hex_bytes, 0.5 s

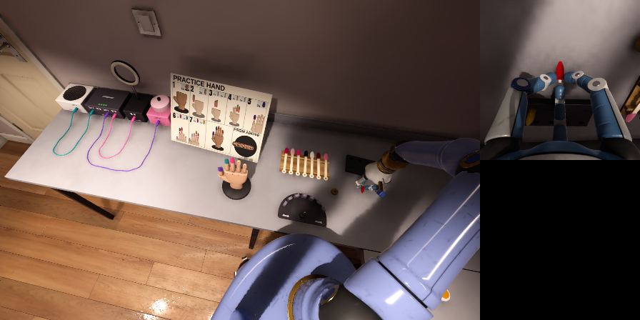R 511 811 366, 0 100 0, -70 0 71, 15, tips 0 -15 147, 13 8 147, -14 8 147. Base. Head 33 59. Camera 826, 0 86 51, 100 0 0

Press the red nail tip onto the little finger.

800800800800800800F498008177F47E27EA7E881E7E97E8800800800800800
